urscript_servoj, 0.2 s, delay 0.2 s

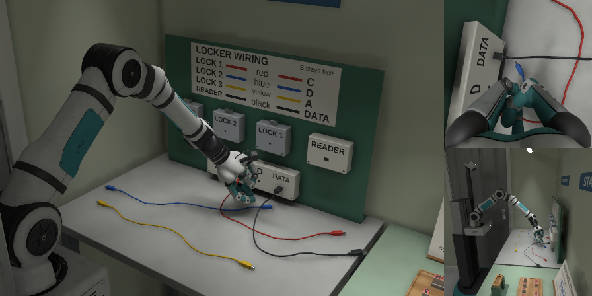R joints -2 44 90 116 -36 104, 756 -114 66, 41 -52 -74, -47 58 -67, 32, tips 0 19 121, -21 6 82, 16 21 147, -16 21 146, 11 13 100. Torso joints 613. Base. Camera -394 -711 788, 77 48 -41, 53 -85 1
servoj([-0.0282, 0.7646, 1.5730, 2.0192, -0.6353, 1.8121])
rq_move(203)
set_thumb([0.000, 0.019, 0.121])
set_index([-0.021, 0.006, 0.082])
set_middle([0.016, 0.021, 0.147])
set_ring([-0.016, 0.021, 0.146])
set_little([0.011, 0.013, 0.100])
set_torso([0.613])
set_base([0.000, 0.000, 0.0000])

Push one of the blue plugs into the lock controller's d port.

servoj([0.0005, 0.8315, 1.4914, 2.0305, -0.6231, 1.7738])
rq_move(195)
set_thumb([0.000, 0.027, 0.107])
set_index([-0.020, 0.006, 0.092])
set_middle([0.015, 0.021, 0.146])
set_little([0.018, 0.009, 0.094])
